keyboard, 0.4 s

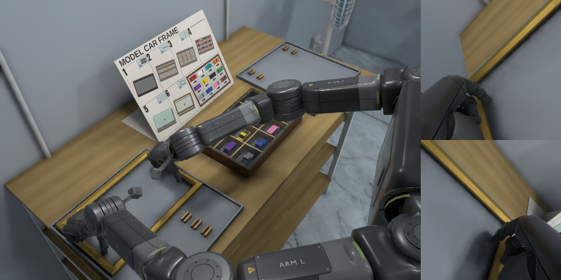R -144 846 711, 9 99 11, -79 0 61, 54, tips 15 0 124, 15 94 125, 6 44 74, -10 40 66, -21 39 60. L -318 847 484, -8 99 -11, 79 0 -61, 55, tips 15 1 124, 15 -95 125, 6 -44 74, -10 -40 66, -22 -39 59. Base. Camera 868, -1 71 71, 100 1 0

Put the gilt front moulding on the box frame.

R> d5 r3 w7 L> a5 r2 s7
